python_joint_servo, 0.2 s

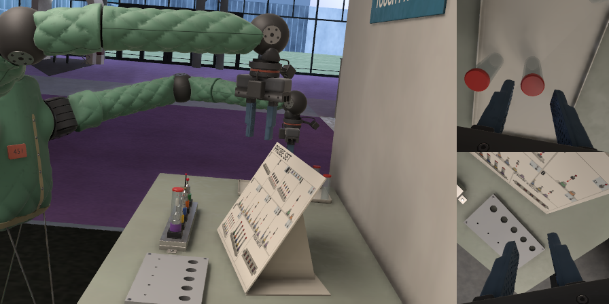R joints 128 26 -125 62 -53 92 126, 951 -245 1182, 0 0 -100, 99 -16 0, 34. L joints 117 62 -116 82 102 -89 34, 829 601 964, 0 0 -100, 30 -95 0, 42. Torso joints 513. Base. Camera 1300 -1466 1375, -32 93 -19, 94 34 8
right.servo_j([2.227, 0.445, -2.176, 1.081, -0.930, 1.611, 2.198])
right.gripper.move(0.034)
left.servo_j([2.043, 1.087, -2.030, 1.427, 1.781, -1.555, 0.597])
left.gripper.move(0.042)
torso.move(0.513)
base.move(0.000, 0.000, 0.000)

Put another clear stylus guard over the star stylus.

left.servo_j([2.030, 1.089, -2.052, 1.434, 1.780, -1.520, 0.598])
